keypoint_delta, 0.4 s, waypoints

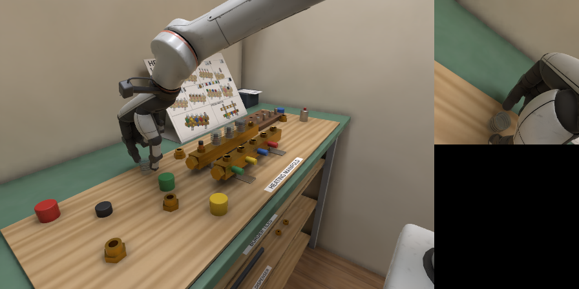R -187 274 531, 0 100 0, -79 0 61, 27, tips 21 33 176, 22 100 178, 9 62 105, -14 57 94, -31 55 84. Base. Camera 321, -1 41 91, 100 2 0

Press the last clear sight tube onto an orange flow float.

R500503499495499503502499498t500505500i499494500m500500500r500500500l500500500 B500500500
